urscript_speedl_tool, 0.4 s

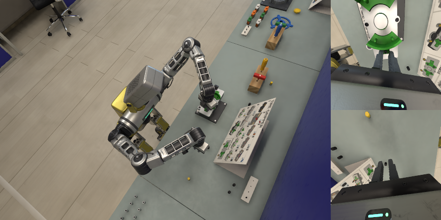R 27 1139 352, 0 100 0, -78 0 63, 16. L 105 1180 625, 0 100 0, 60 0 -80, 16. Base. Camera 1316, -12 88 47, 99 13 0

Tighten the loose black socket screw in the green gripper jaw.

speedl(in_tool([0.000, 0.000, 0.000, 0.00, 0.00, 0.00]), a=5) # right
rq_move(219) # right
speedl(in_tool([0.000, 0.000, 0.013, 0.00, 0.00, 0.00]), a=5) # left
rq_move(219) # left
set_base([0.000, 0.000, 0.000])
